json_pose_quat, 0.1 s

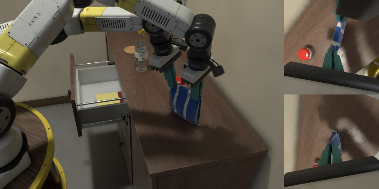R 605 -495 363, 24 1 -97, -95 21 -23, 7. L 630 -390 363, 21 -19 -96, -95 21 -25, 3. Camera -87 -698 884, 68 42 -60, 52 -85 0
{"right": {"position": [0.605, -0.495, 0.363], "rotation": [0.095, -0.623, 0.773, -0.072], "gripper": 0.007}, "left": {"position": [0.630, -0.390, 0.363], "rotation": [0.022, -0.612, 0.778, -0.141], "gripper": 0.003}}

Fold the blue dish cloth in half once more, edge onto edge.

{"right": {"position": [0.603, -0.495, 0.354], "rotation": [0.095, -0.623, 0.773, -0.073], "gripper": 0.005}, "left": {"position": [0.629, -0.390, 0.353], "gripper": 0.000}}
